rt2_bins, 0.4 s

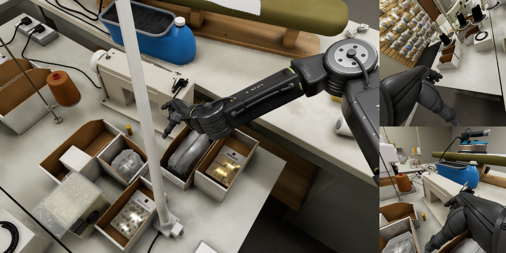R 443 -612 214, 63 -6 -78, -9 -100 0, 60, tips 12 -11 103, 13 87 104, 5 37 63, -9 33 55, -18 32 50. L 556 -17 366, 0 0 -100, -100 0 0, 81, tips 13 10 103, 18 -89 104, 3 -89 105, -11 -90 102, -24 -88 86. Camera 455 -185 835, -11 -53 -84, -98 17 2

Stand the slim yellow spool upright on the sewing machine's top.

0 127 128 98 128 128 128 65 128 128 128 128 128 128 128 128 128 128 128 128 128 128 128 128 128 98 128 128 128 0 128 128 128 128 128 128 128 128 128 128 128 128 128 128 128
